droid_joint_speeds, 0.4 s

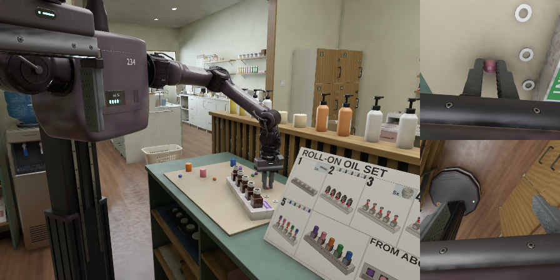R joints -5 131 15 106 -84 42 115, 402 -400 426, 0 0 -100, 0 -100 0, 110. L joints 78 71 -111 78 -57 2 -134, 425 494 27, 0 0 -100, -80 -59 0, 17. Torso joints 859. Base. Camera 666 -571 478, -42 88 -23, 90 43 -1

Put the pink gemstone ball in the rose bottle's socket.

[0.01, 0.00, 0.00, 0.00, 0.00, 0.00, 0.00, 0.00, 0.13, 0.12, 0.06, 0.17, -0.19, -0.05, 0.02, 0.90, 0.000, 0.000, 0.000, 0.000]
